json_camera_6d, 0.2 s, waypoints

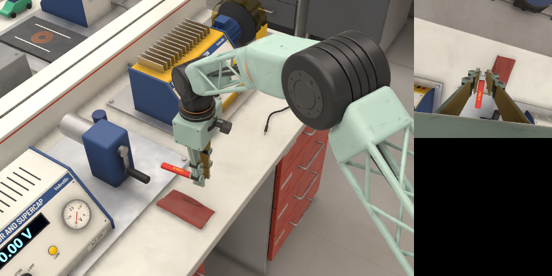R -15 102 1398, 3 71 70, -45 64 -63, 21. Camera 1130, -3 -71 -70
{"arm": {"position": [-0.015, 0.102, 1.398], "rotation": [0.895, 0.291, -0.339, -0.446, 0.640, -0.626], "gripper": 0.021}}

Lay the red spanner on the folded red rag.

{"arm": {"position": [-0.043, 0.132, 1.383], "rotation": [0.848, 0.347, -0.401, -0.529, 0.604, -0.596], "gripper": 0.009}}
